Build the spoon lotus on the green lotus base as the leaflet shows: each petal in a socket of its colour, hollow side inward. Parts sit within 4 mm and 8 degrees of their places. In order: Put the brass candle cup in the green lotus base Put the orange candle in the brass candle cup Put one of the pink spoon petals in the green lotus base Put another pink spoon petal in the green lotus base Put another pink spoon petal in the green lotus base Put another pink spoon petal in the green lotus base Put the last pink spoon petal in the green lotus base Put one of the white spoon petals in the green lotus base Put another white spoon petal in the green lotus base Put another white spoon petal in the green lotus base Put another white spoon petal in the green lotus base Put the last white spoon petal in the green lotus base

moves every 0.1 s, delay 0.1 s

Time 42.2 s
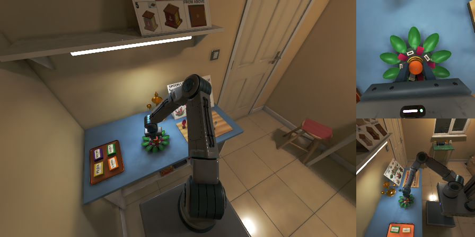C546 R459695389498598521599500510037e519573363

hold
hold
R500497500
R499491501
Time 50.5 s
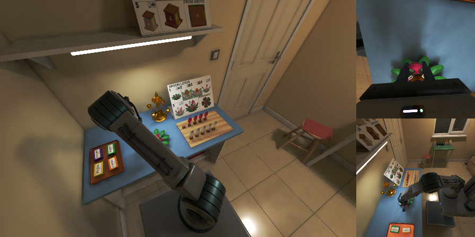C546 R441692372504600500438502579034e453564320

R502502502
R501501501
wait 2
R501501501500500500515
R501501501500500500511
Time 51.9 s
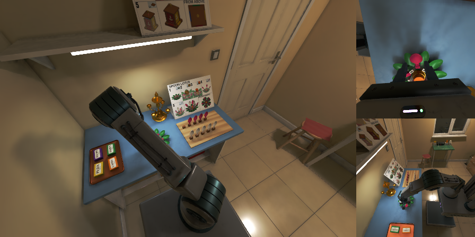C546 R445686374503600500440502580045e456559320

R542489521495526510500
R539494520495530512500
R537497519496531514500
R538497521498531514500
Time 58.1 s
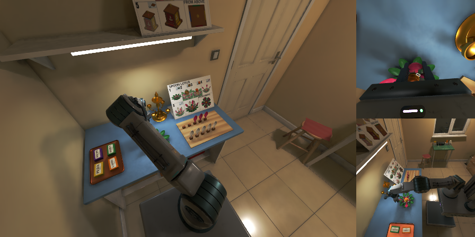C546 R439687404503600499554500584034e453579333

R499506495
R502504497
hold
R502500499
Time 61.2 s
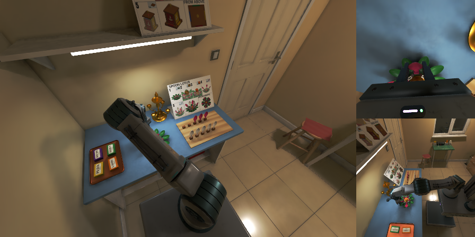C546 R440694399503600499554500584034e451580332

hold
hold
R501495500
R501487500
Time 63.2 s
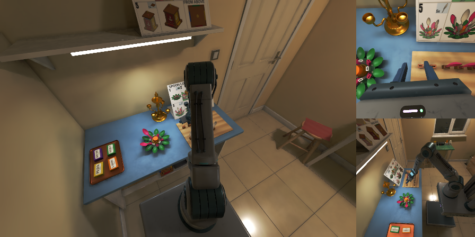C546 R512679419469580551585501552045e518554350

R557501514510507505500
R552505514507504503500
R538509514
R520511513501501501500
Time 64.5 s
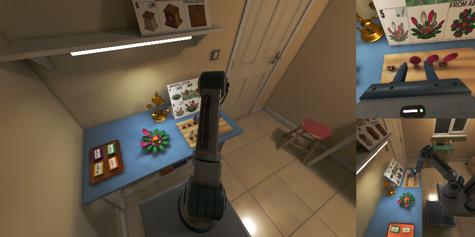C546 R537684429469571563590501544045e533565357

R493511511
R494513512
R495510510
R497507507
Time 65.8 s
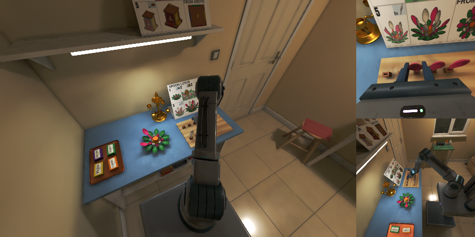C546 R534689435469571563590501544034e531571361

R489468488497512499500
R482475481495521498500
R480487475493529498500
R481495472491534499500
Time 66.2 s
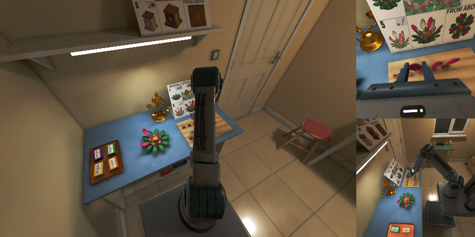C546 R530678431480573565596501528034e522558354

R483498474491536499500
R484499474491536500500
R483500474491535501500
R483501473491536503500
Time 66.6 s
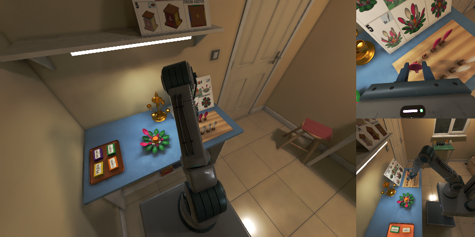C546 R523677420511581557598501480034e497553346

R482503473492536504500
R480504473492536504500
R479504473493535505500
R478505473494535506500
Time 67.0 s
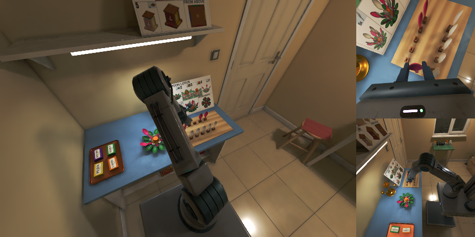C546 R515677409530588537576501435034e478555338

R479506473495535507500e478510492
R478506474496535508500e482509494
R477506474497535509500e488506495
R477506475498535509500
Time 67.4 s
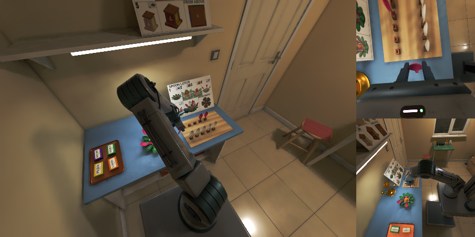C546 R507680397534593514535501406034e468559334

R478506475498535509500
R478504477500535509500
R477503477501535509500
R477503476502534509500e497495491
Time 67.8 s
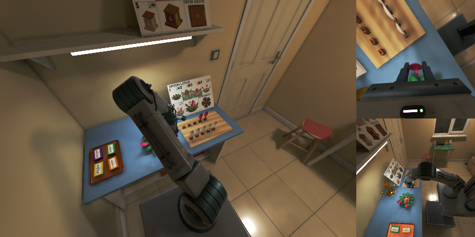C546 R497682387524597497485501401034e466560332

R476504476503534508500
R477503477504535507500
R478503477506535507500
R477504476507534507500
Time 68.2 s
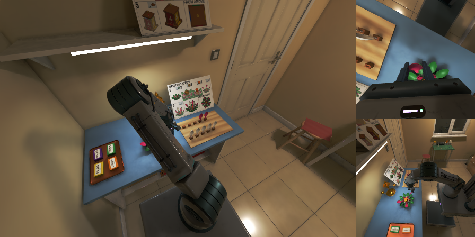C546 R487683377510599493439501420034e465557328

R473505475507533506500
R469507473505527504500e487495478
R468508475504519502500
R474510482502510501500
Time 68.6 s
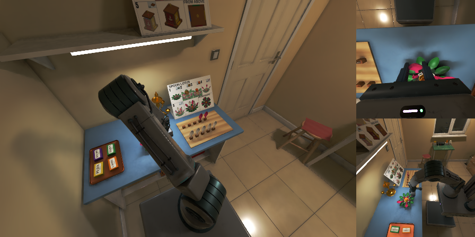C546 R476685367500600500410500456034e462553320

R482510492
R491508500
R496504503
R500502502
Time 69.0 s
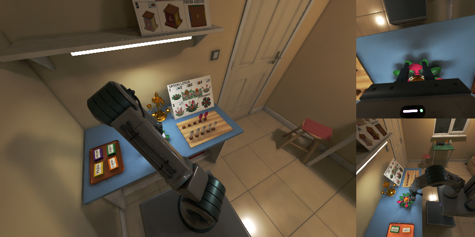C546 R468689362500600502407500464034e458555317

hold
hold
hold
hold
hold
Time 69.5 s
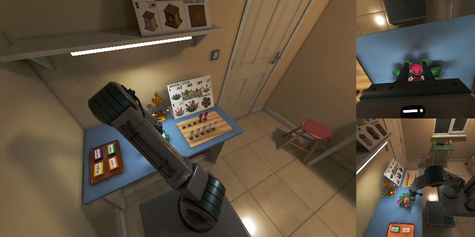C546 R468690363499600502407500464034e458556317

hold
R501501500501501499500
R501502501
R500503502
R500504503
R499504503
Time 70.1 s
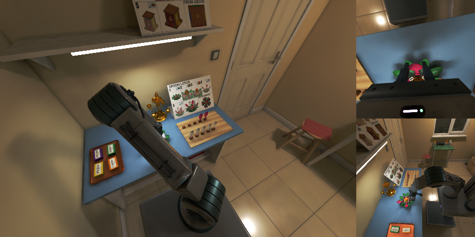C546 R469691363500600503407501465034e458556318

R499503504
R499503504
R499504504
R498503503
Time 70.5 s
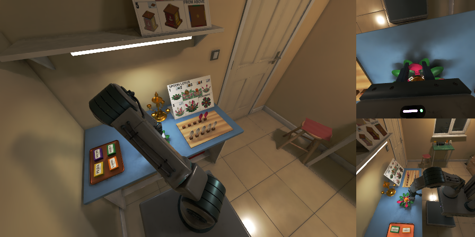C546 R468692365500600503407501464034e457558319

R498503503
R499503504
hold
R500501501
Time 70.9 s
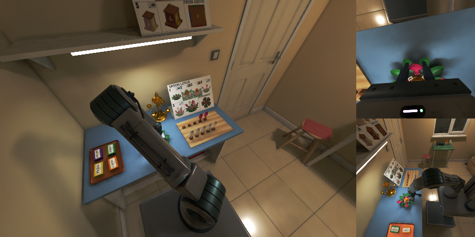C546 R467693366500600503407501465034e456559320

R500500500
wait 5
R500499500500500500514
R500499500500500500511
hold
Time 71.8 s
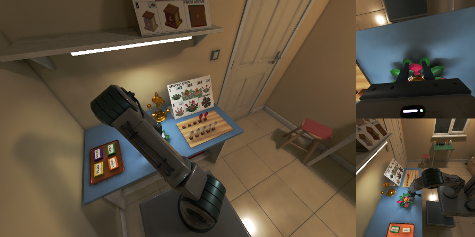C546 R467693366500600503407501464043e456559320

hold
R500497500
R500490500
R503479502499499500500
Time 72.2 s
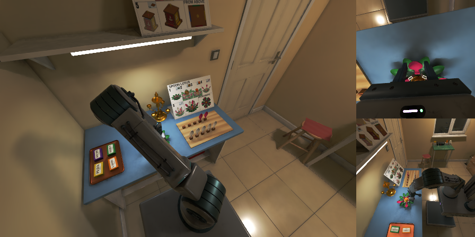C546 R467693366500600503407501464045e456559320

R511468507498495499500
R520465513497487499500
R529471520495477497500
R535481523494470496500e514497516
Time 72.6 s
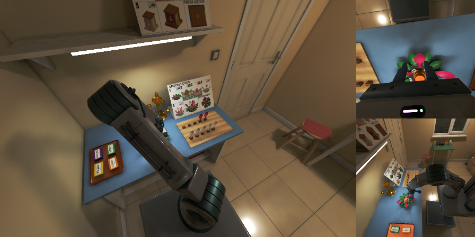C546 R471682369501600501410501457045e461553317

R535489522493467494500
R533494519494466493500
R531496519495465493500
R531497520495465492500
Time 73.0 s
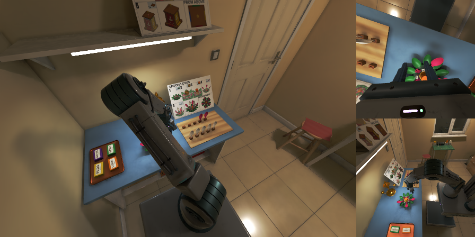C546 R485676378510599494438501421045e466553323

R531497521496466491500
R531498521498466491500e504505509
R531499521499465492500e505503508
R531499522500465491500
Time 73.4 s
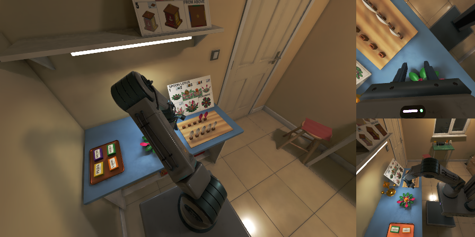C546 R498675386524597497484501401045e469554329

R530500523501466491500
R530501523503466491500
R530500523504465492500
R529499523504465492500
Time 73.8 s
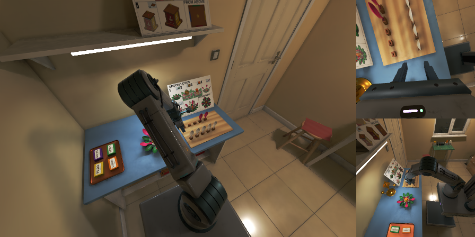C546 R511675396534593512533500406045e473554332

R528499524505466493500
R527500524506466494500
R528500524507466495500
R527500524508465495500
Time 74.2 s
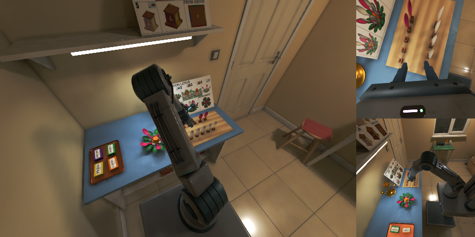C546 R522675406531588535574500433045e483552337

R525499524509465496500
R524499523509465498500e562496517
R525498523509466499500e571499515
R526498523509466500500e573504513
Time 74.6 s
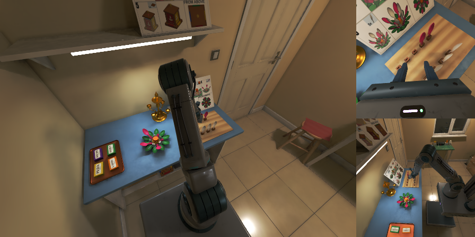C546 R532675415513582556597500477045e503550345

R526498524509465501500
R528499524508467502500
R532503524507473502500
R529508521505481502500
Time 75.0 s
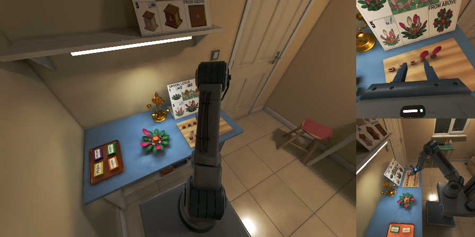C546 R543674425483574565597500525045e531554349

R517517516502489502500
R506521511501495501500
R498520509
R496514508
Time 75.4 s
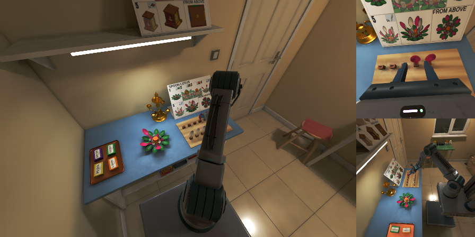C546 R550680432469571564590500544045e543564355

R496508506
R498504504
hold
R499501501
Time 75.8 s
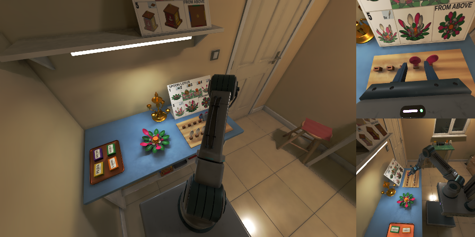C546 R549684435469570564590500544045e543568357

hold
hold
hold
R498504503
R496508506
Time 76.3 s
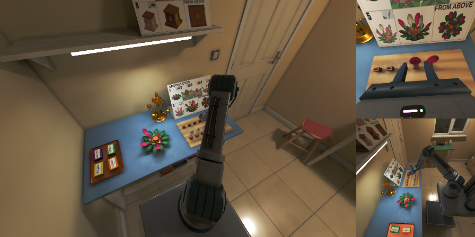C546 R549684435469570564590500544045e542568357

R494512510
R494513512
R494511511
R495507507
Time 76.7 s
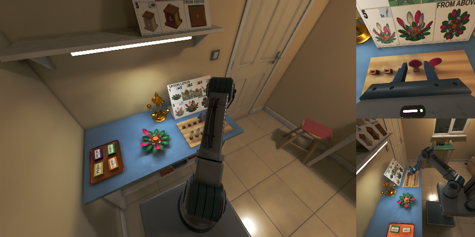C546 R547688439469570564590500544045e542573360

R497503504
hold
R500501501
R500500500500500500460
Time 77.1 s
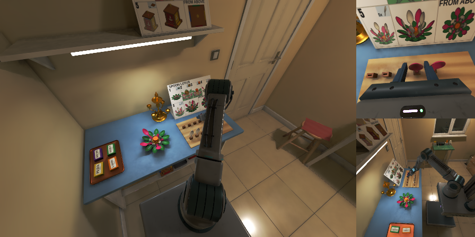C546 R545691441469570564590500544045e541575361

R500500500500500500460
R500499500500500500464
hold
R500498500
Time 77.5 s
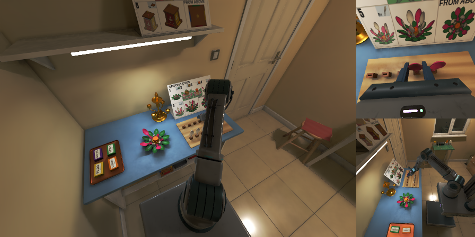C546 R545691441469570564590500544034e541575361

R500492500
R498484499
R490478497499501500500
R479478495497502499500
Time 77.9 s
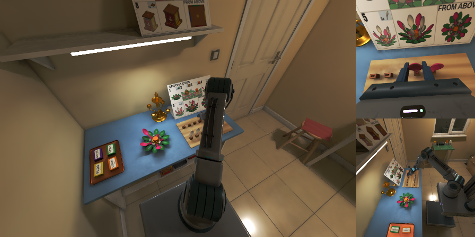C546 R545686441469570564590500543034e540573360

R466485492494505497500
R458494488490509495500
R455500485487512495500
R457501485486513496500e477484491
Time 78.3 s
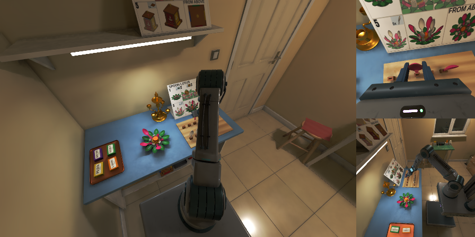C546 R531681437478578559594500535034e530563356

R466502488488511497500e493490493
R476502492491508497500e498495496
R480502494493506498500e474499499
R479501495493506499500e446501499
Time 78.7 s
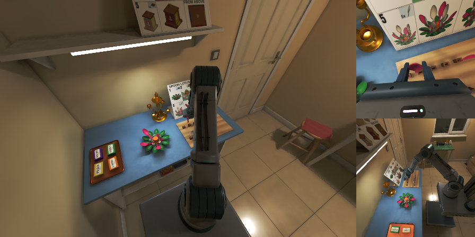C546 R518682432490587548598500521034e524559354

R473502492490508499500e425507496
R469503489488510498500e417514491
R465502488487512498500
R462502487486513498500
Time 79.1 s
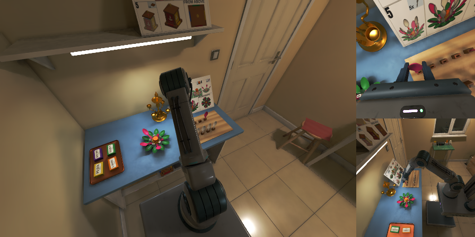C546 R506683429496593536600501510034e497561352

R460503487485514499500
R458504487485514500500
R456504487485514501500
R453506486485514502500
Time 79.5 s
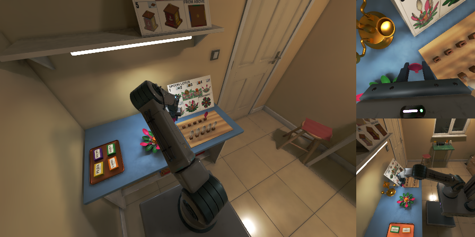C546 R489684424502599517600500491034e472571346

R451508485487512503500
R452509484490509502500
R459508485494505502500
R473509486
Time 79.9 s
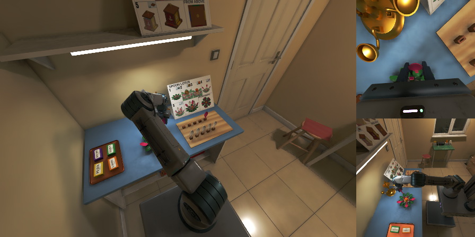C546 R470687417501600500597499476034e462580344

R487507490
R496505493
R499503495
hold
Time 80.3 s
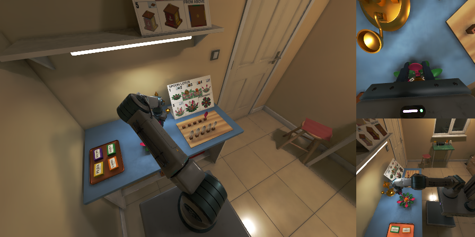C546 R465690413500600499597500475034e459582341

R500500499
R500500500
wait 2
R500500499500501500500
R501500498500502501500
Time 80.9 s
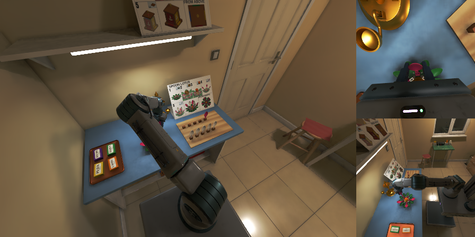C546 R465690413500600499597500475034e458582341

R501500497
R501502496
R500503495
R499503496
